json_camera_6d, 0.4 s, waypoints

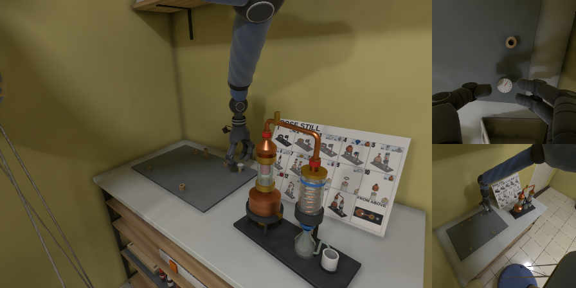R 108 82 1022, 6 92 39, 66 -33 67, 43, tips 0 -33 159, 15 32 160, -15 32 160. Base. Camera 535, -5 -92 -38
{"arm": {"position": [0.108, 0.082, 1.022], "rotation": [-0.747, -0.217, 0.628, 0.661, -0.331, 0.673], "gripper": 0.043, "thumb": [0.000, -0.033, 0.159], "index": [0.015, 0.032, 0.160], "middle": [-0.015, 0.032, 0.160]}, "base": [0.000, 0.000, 0.000]}

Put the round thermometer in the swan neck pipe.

{"arm": {"position": [0.109, 0.112, 1.034], "rotation": [-0.753, -0.212, 0.623, 0.654, -0.346, 0.673], "gripper": 0.042, "thumb": [0.000, -0.033, 0.159], "index": [0.015, 0.032, 0.160], "middle": [-0.015, 0.032, 0.160]}, "base": [0.000, 0.000, 0.000]}
